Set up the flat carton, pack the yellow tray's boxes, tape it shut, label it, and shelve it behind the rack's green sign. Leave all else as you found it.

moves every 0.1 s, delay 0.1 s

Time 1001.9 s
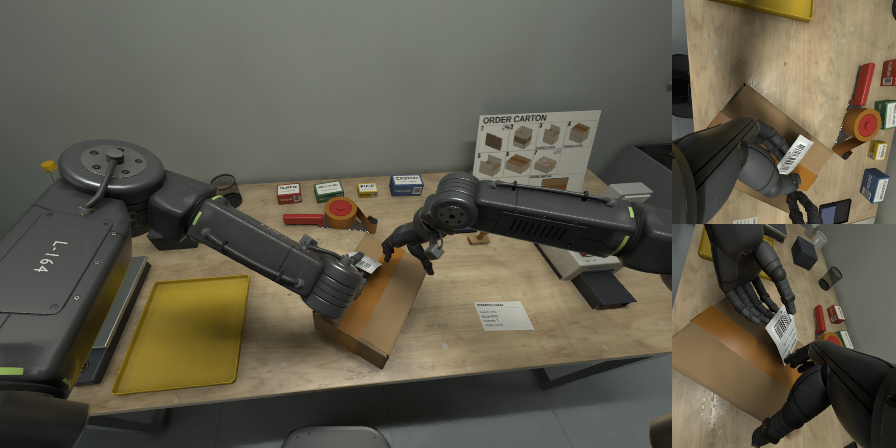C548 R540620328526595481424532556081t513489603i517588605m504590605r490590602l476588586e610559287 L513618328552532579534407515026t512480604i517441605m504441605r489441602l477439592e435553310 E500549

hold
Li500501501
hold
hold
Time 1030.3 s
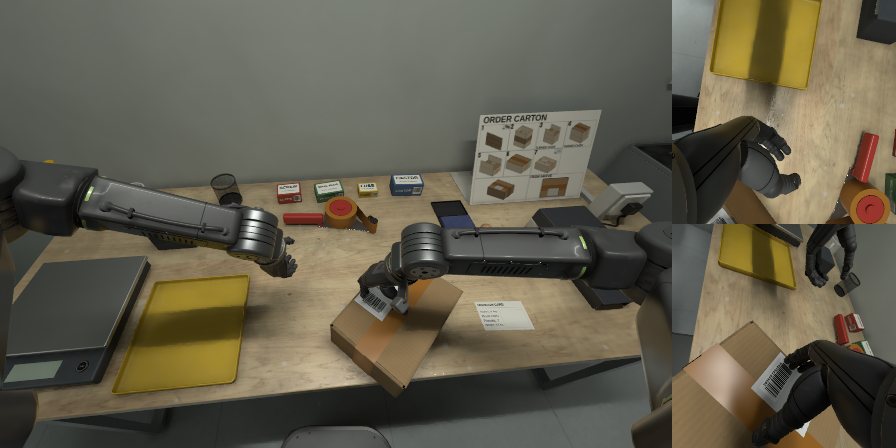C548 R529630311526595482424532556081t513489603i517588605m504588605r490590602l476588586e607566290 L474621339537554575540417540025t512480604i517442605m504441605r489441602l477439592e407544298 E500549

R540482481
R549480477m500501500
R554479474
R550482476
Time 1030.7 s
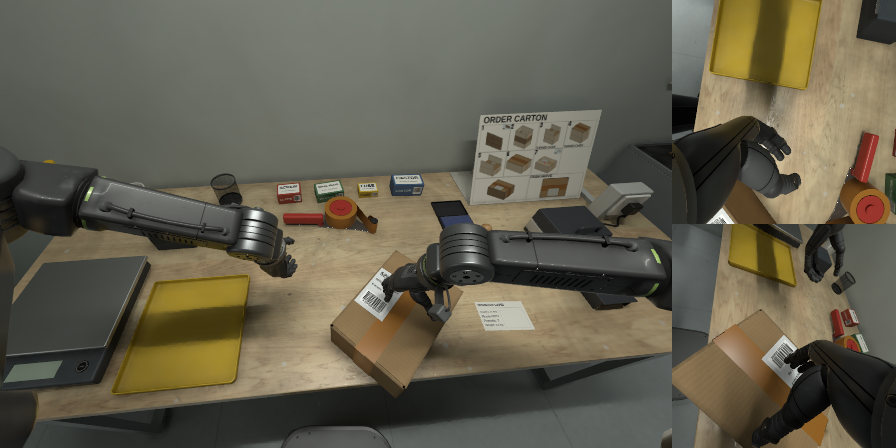C548 R543624305526595482424532556081t513489603i517588605m503590605r490590602l476588586e619561276 L474621339537554575540417540025t512480604i517442605m504441605r489441602l477439592e407544298 E500549

R541486480
R525491488
R512496494
hold
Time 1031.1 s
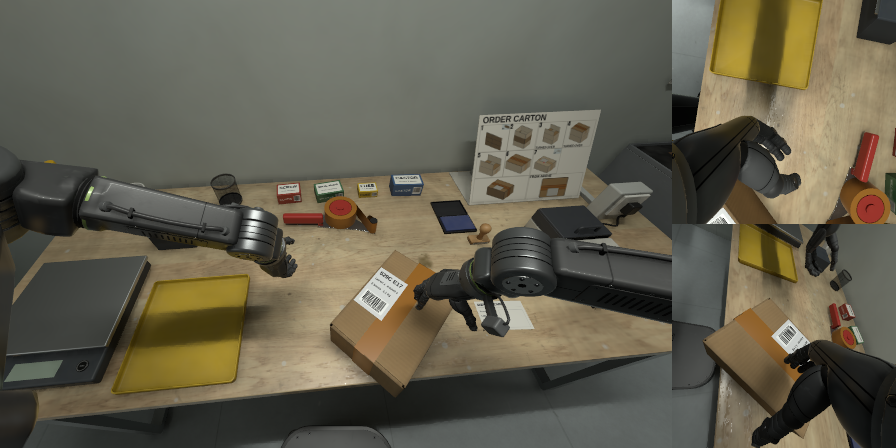C548 R554620300526595482424532556081t513489603i517588605m503590605r490590602l476588586e626557263 L474621339537554576540417540025t512480604i517442605m504441605r489441602l477439592e407544299 E500549

hold
hold
hold
hold
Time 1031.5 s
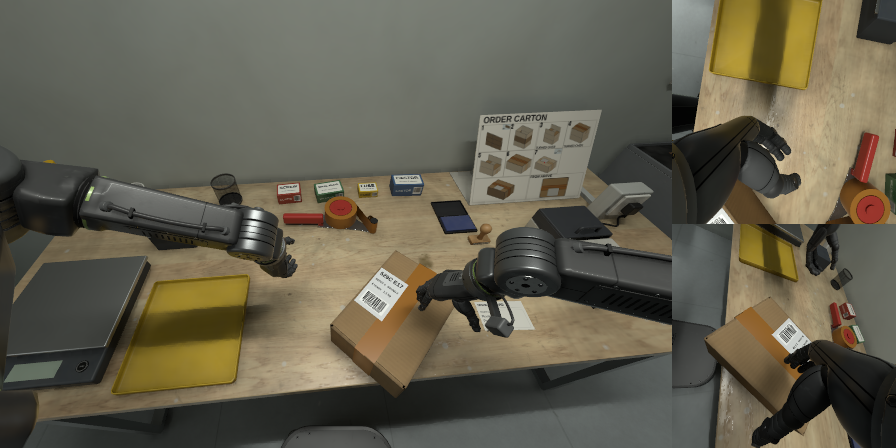C548 R554620300526595481424532556081t513489603i517588605m503590605r490590602l476588586e626557263 L474621339537554575540417540025t512480604i517442605m504441605r489441602l477439592e407544299 E500549

hold
hold
hold
hold
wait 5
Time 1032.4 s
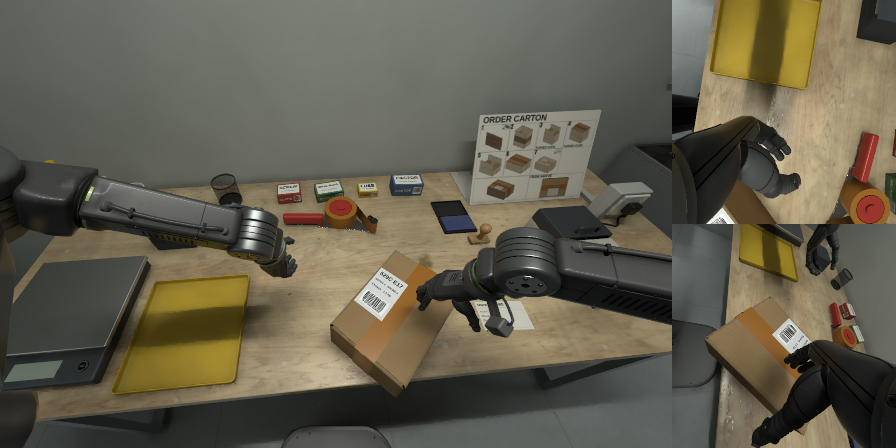C548 R554620300526595481424532556081t513489603i517588605m503590605r490590602l476588586e626557263 L474621339537554576540417540025t512480604i517442605m504441605r489441602l477439592e407544299 E500549

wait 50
R495502507e496498511
R490505515
R483507525500501500500
R479509531
R479510533
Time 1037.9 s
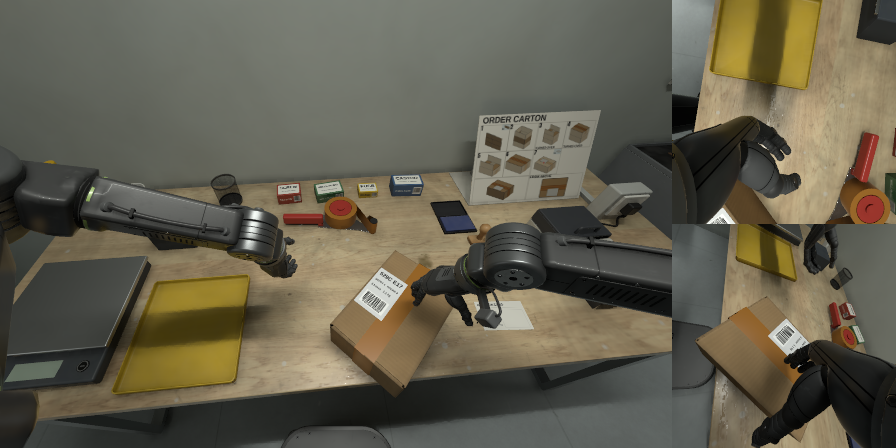C548 R551622306526595481424533556081t513489603i517588605m503590605r490590602l476588586e622558271 L474622339537554576540417540025t512480604i517442605m504441605r489441602l477439592e407544299 E500549

R481512533500501500500
R485513528501501500500
R489513522501502500500
R494513516
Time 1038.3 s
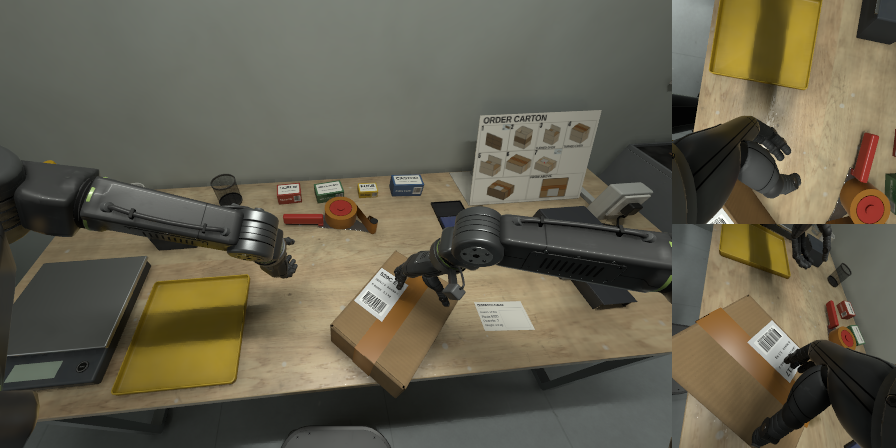C548 R545627316526594480425533557081t513489603i517588605m503590605r490590602l476588586e616561280 L474622339537554575540417540025t512480604i517442605m504441605r489441602l477439592e407544298 E500549

R497513513
R498514510
R499515508
R500513505
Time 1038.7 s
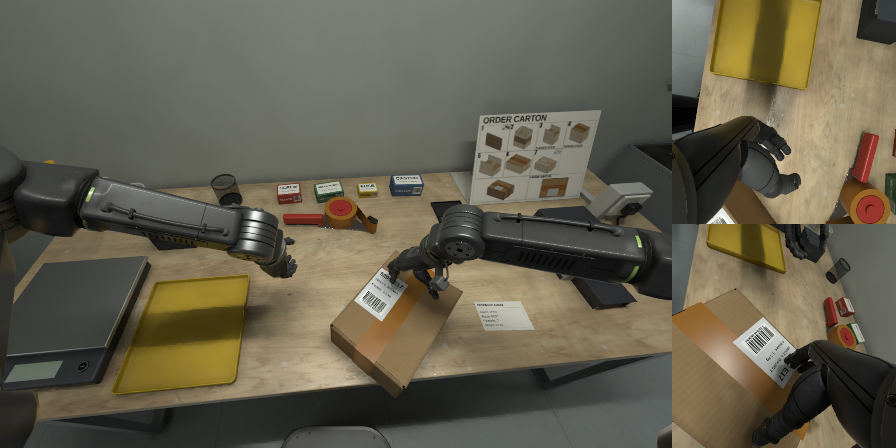C548 R544631321526594480425533558081t513489603i517588605m503590605r490590602l476588586e614564283 L474622339537554576540417540025t512480604i517442605m504441605r489441602l477439592e407544299 E500549

R500510503
R500507500
R500506499
R500506498
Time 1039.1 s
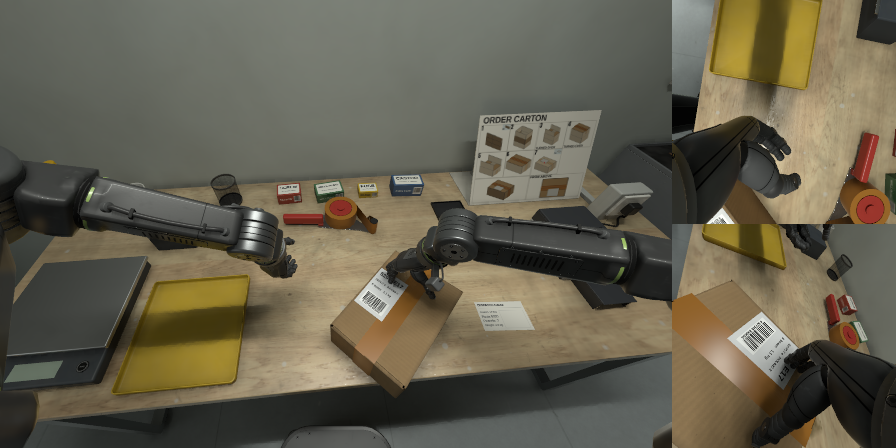C548 R544635322526594480425533558081t513489603i517588605m503590605r490590602l476588586e613565283 L474622339537554576540417540025t512480604i517442605m504441605r489441602l477439592e407544299 E500549

R500506498
hold
R501504498
R502499498
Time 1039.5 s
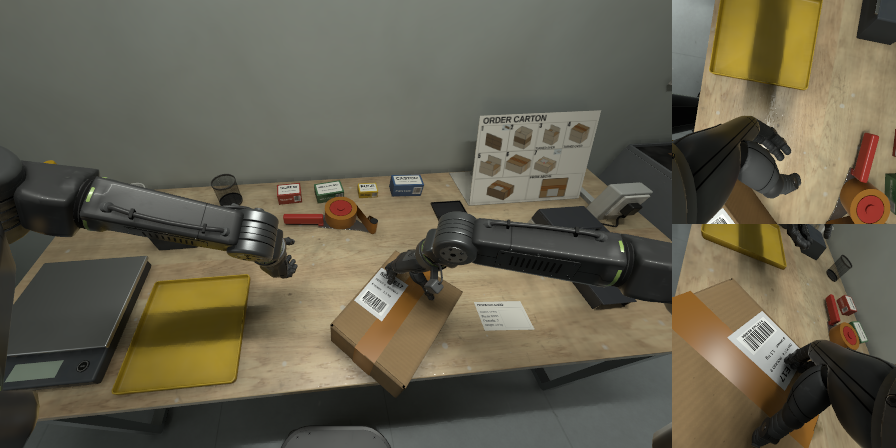C548 R543636323525595481425531558081t513489603i517588605m503588604r490590602l476588586e613566283 L474622339537554576540417540025t512480604i517442605m504441605r489441602l477439592e407544299 E500549

R503496496m501502501
R506495493
R510496490m500501501
R513497487m500499500
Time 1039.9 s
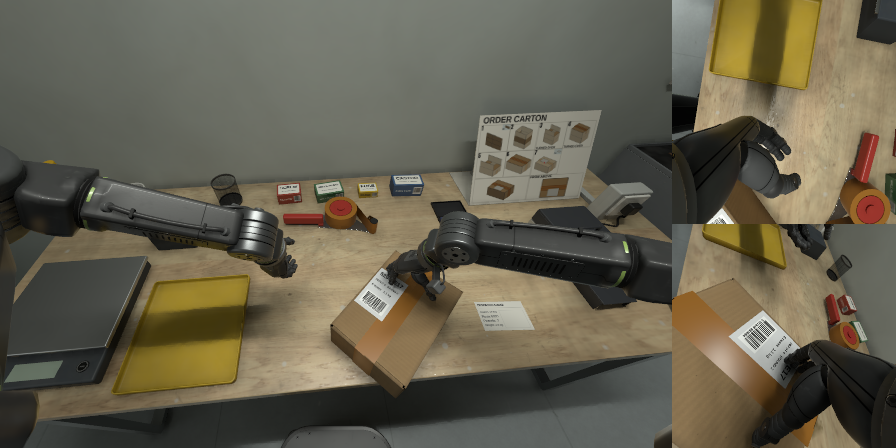C548 R545635321526595481425532558081t513489603i517588605m504590605r490590602l476588586e614565281 L474622339537554575540417540025t512480604i517442605m504441605r489441602l477439592e407544298 E500549

R514498486
R510500489e507495492
R505503494
R501505498
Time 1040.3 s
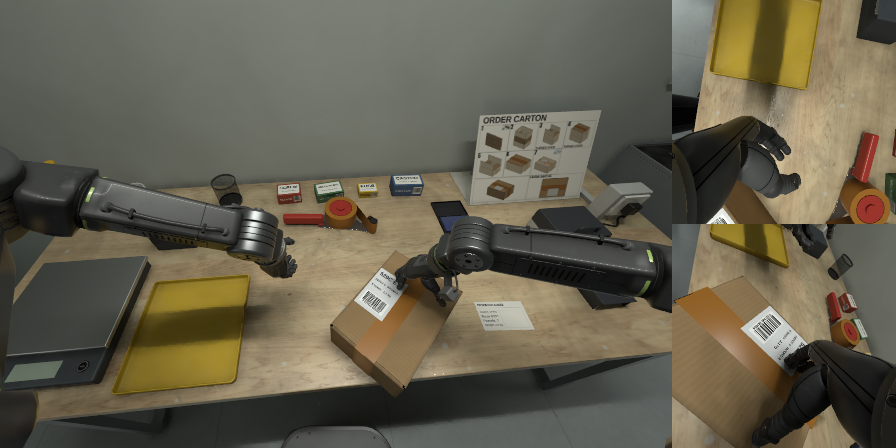C548 R549634318526595481425532558081t513489603i517588605m504589605r490590602l476588586e617563278 L474621339537554576540417540025t512480604i517442605m504441605r489441602l477439592e407544299 E500549

R499505500
hold
hold
R500498498m499503500
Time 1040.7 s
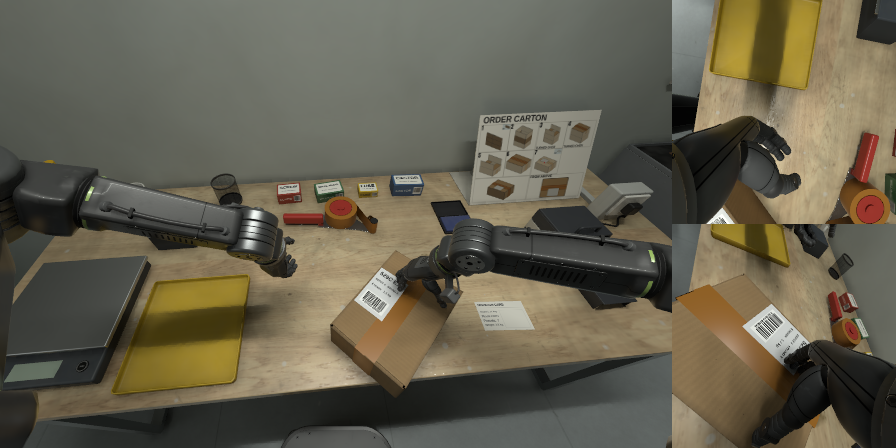C548 R549635318526595481425532558081t513489603i517588605m504588605r490590602l476588586e617563278 L474621339537554576540417540025t512480604i517442605m504441605r489441602l477439592e407544299 E500549

R499494496
R493494491
R486496486
R481498480m500499500
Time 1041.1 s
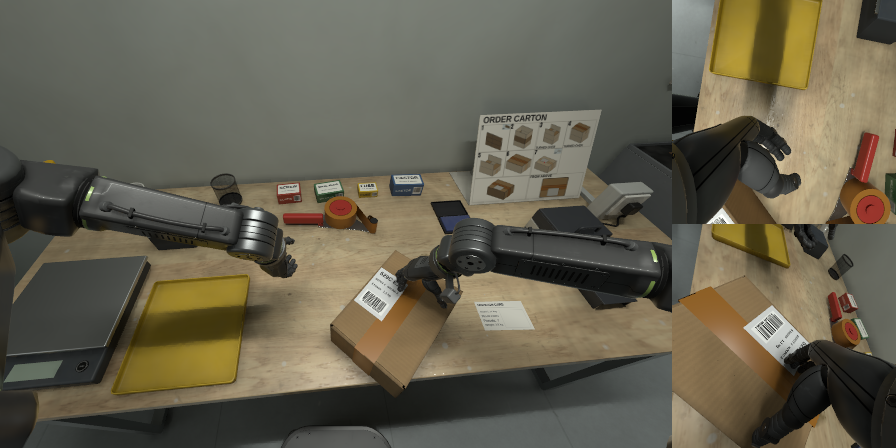C548 R548634316526595480425532558081t513489603i517588605m503590605r490590602l476588586e617563278 L474621339537554575540417540025t512480604i517442605m504441605r489441602l477439592e407544298 E500549

R481499479
R486501484
R493503491
R498505497
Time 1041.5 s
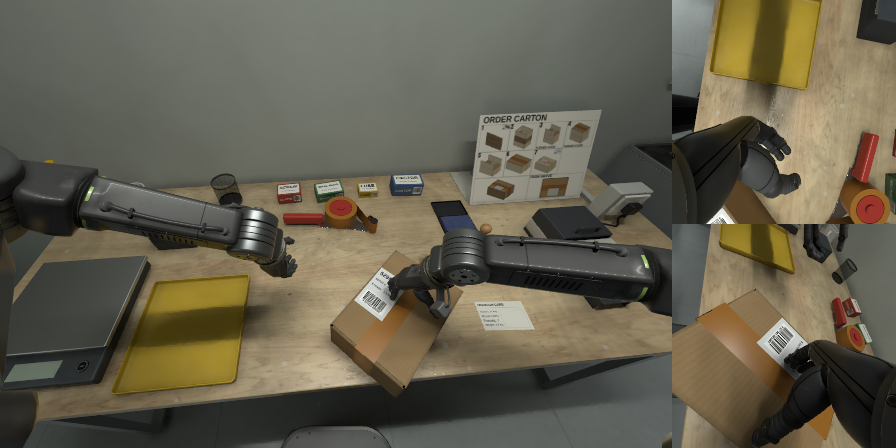C548 R542634311526595481425533558081t513489603i517588605m503590605r490590602l476588586e616565280 L474621339537554576540417540025t512480604i517442605m504441605r489441602l477439592e407544299 E500549

R500505499
hold
hold
R500498498
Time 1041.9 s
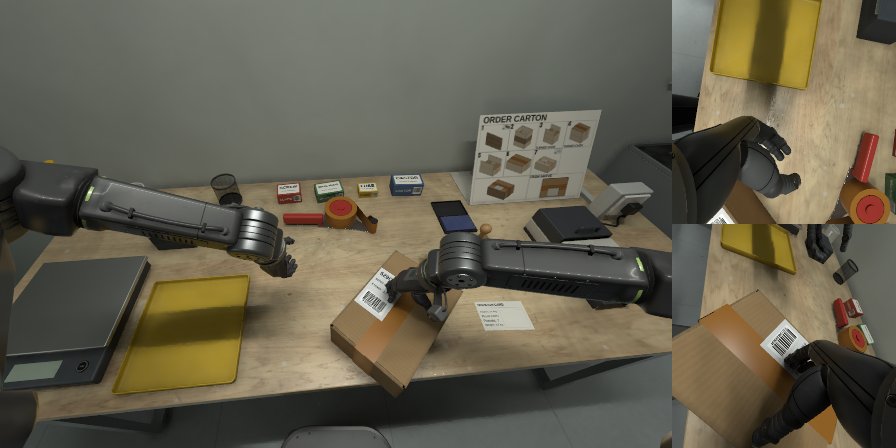C548 R542635311526595481425532558081t513489603i517588605m503589605r490590602l476588586e616565280 L474621339537554576540417540025t512480604i517442605m504441605r489441602l477439592e407544299 E500549

R499495497m501501500
R494494491
R488495484
R484497479
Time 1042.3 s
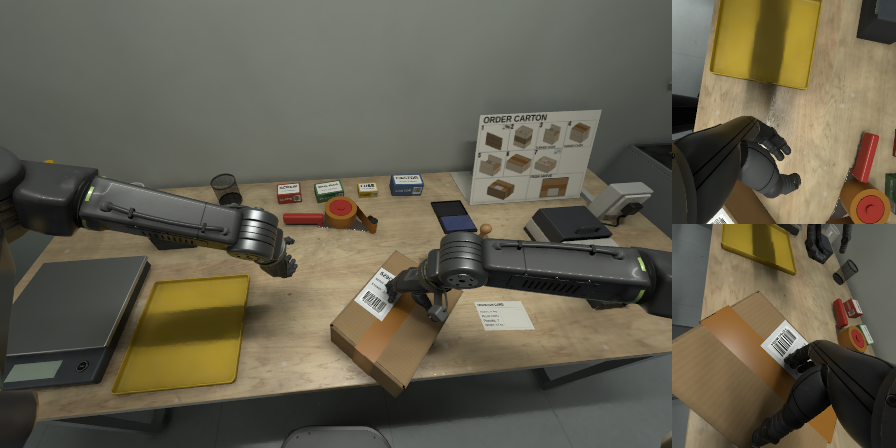C548 R541634309526595480425532558081t513489603i517588605m504590605r490590602l476588586e615565280 L474621339537554575540417540025t512480604i517442605m504441605r489441602l477439592e407544299 E500549

R483499478
R487501484
R492504491
R497506496
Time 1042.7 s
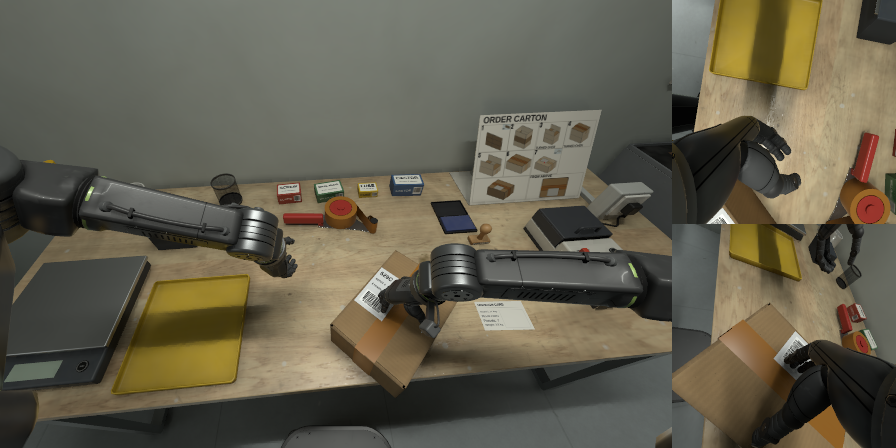C548 R537634303526595481425533558081t513489603i517588605m504590605r490590602l476588586e614567282 L474621339537554576540417540025t512480604i517442605m504441605r489441602l477439592e407544299 E500549

R499506498
R499504498
R500502498
R500497498m499501501
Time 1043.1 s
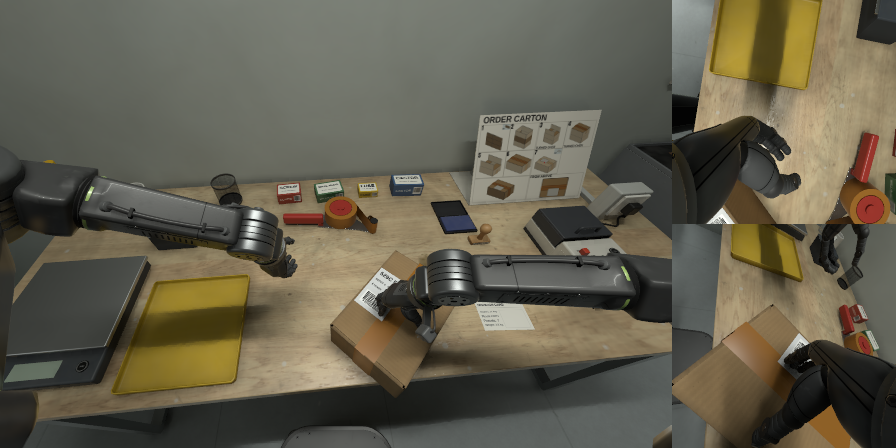C548 R536635303526595481425532558081t513489603i517588605m503589605r490590602l476588586e613568282 L474621339537554576540417540025t512480604i517442605m504441605r489441602l477439592e407544299 E500549

R501492498m500501501
R506486497m500501501
R513482495
R524483492e519483478
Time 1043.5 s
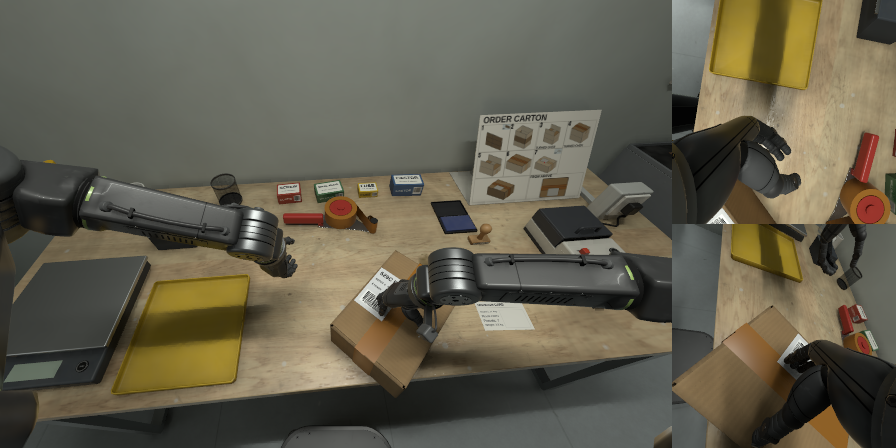C548 R537633302526595481425532558081t513489603i517588605m503590606r490590602l476588586e615566280 L474621339537554575540417540025t512480604i517442605m504441605r489441602l477439592e407544298 E500549

R533485489
R539487487
R542488486
R543488485
